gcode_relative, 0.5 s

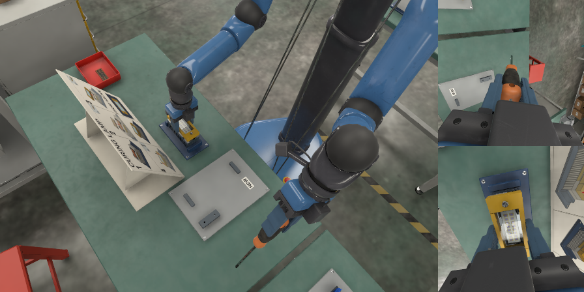R 522 -148 906, 0 0 -100, 100 -4 0, 50. L 629 319 1209, 50 0 -87, 83 -29 47, 31. Base. Camera 844 347 1824, -35 -34 -88, -76 65 5

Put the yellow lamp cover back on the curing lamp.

T1 G91 G1 X0.4 Y-0.5 Z-3.1 A0.0 B0.0 C0.0 S45.7
T2 G91 G1 X0.0 Y0.0 Z0.0 A0.0 B0.0 C0.0 S0.5
